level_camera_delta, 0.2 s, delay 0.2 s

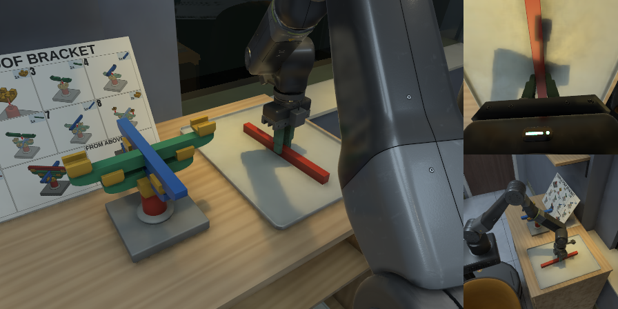R 132 460 697, 0 100 0, 80 0 60, 19. Base. Camera 488, 1 57 82, 100 -2 0

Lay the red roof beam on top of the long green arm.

R500493500500500500490 B500500500
